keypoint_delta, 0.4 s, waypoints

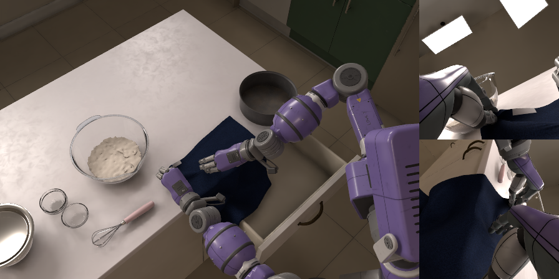R 37 1132 686, -25 85 47, -91 -4 -42, 96, tips 16 -9 122, 21 97 126, 4 107 125, -12 107 122. L -131 1102 632, -41 66 63, 49 74 -46, 0, tips 13 -40 125, 20 -50 126, 3 -49 126, -12 -47 122. Camera 2047, 0 82 57, 100 0 0

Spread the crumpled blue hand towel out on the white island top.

R500504501498500499506502503t502501500i501494502m500499500r500499500 L499500500503504499499498503t504476489i499515494m501506496r500498500
